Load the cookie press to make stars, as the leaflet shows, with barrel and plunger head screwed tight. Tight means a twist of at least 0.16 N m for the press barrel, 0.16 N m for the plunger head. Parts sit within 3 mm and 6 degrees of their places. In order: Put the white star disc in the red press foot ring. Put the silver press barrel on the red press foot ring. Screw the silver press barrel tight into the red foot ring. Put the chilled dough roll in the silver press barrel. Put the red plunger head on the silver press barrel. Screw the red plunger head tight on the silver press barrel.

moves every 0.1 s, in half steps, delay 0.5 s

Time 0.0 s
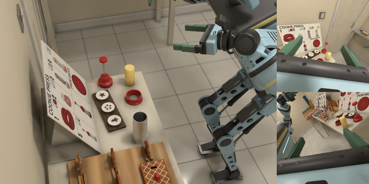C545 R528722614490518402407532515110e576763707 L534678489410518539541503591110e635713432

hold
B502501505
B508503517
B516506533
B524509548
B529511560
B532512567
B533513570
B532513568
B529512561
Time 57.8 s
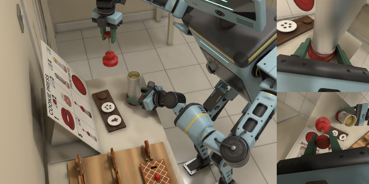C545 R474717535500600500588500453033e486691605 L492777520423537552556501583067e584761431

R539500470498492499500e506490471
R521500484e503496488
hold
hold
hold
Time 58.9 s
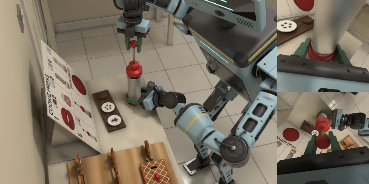C545 R495717518500600499594500466033e488687592 L492777520423537552556501583067e584761431

R500504500502606501500
R500504500502610501500e511476509
R500504500502610501500
R499504502503610499500e512476507
R499504502503610499500
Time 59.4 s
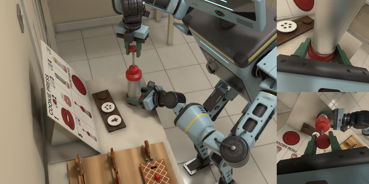C545 R495722518501600500584500445033e487688593 L492777520423536552556501583067e584761432

R499504502503610499500
R502504501503610499500e517474503
R502504501503610499500
R502504501503612499500e520472502
R501504503503610499500
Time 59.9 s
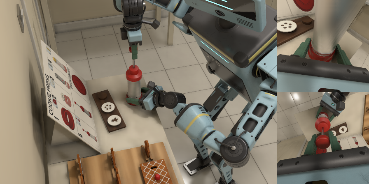C545 R495723518500600499497499400033e490682595 L492777520423537552556501583067e584761432

R501504503504610498500e520472502
R502504501502610497500
R502504501501608498500e510488499
R502502501501606498500
R500502500502606497500e501498498
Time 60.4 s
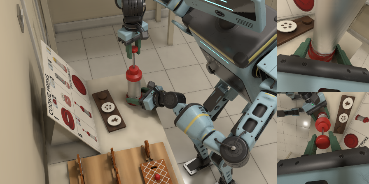C545 R495723518500600499413499451033e495675596 L492777520423536552556501583067e584762431

R502504501501604498500e499500497
R502504501501604498500e496504500
R502502501501606498500e497502501
R500502500501606498500e498502499
R500502500501604498500e498504499
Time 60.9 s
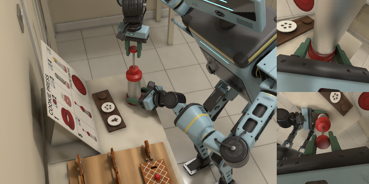C545 R495723519500600500412500547033e498671596 L492777520423537552556501583067e584761432

R500502500501604498500e500500500
R502502501501606498500e497502501
R502502501503606499500
R500502500503608499500
R502502501503586499500
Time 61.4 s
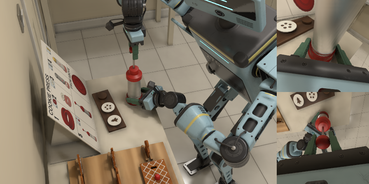C545 R495723518500600500489500599033e498671596 L492777520423536552556501583067e584762431

R501502503503542499500
hold
hold
R502502501501500498500
hold
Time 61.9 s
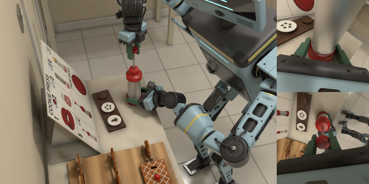C545 R495723518500600499576501565033e500668596 L492777520423536552556501583067e584761432

hold
R502502501501498498514
R502502501501498498511
R500502500
hold
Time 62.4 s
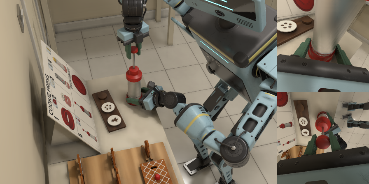C545 R495723519499600500583501556033e500668596 L492777520423536552556501583067e584761432

R500500500500476500500e479526499
R500500500500432500500e462548498
R497500501500402500500
R497500501500392500500
R500500500500390500500
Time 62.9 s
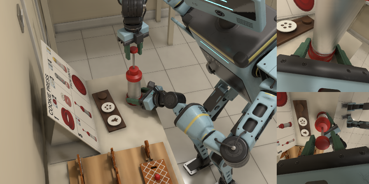C545 R495724519500600500582500557044e500668596 L492777520423536552556501583067e584761431

R500500500497390501500
R499500502497390501500e487524499
R499502502500390500500
R500500500500390500500
R501500498500390500500e489520496
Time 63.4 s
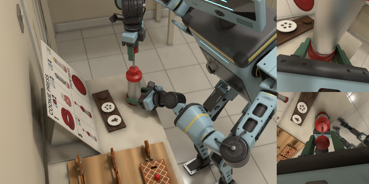C545 R495724519500600501513499599044e492679595 L492777520423536552556501583067e584761431

R500500500497390501500
R500500500497390501500
R499502502500390500500
R500502500500390500500e492518493
R500500500500390500500
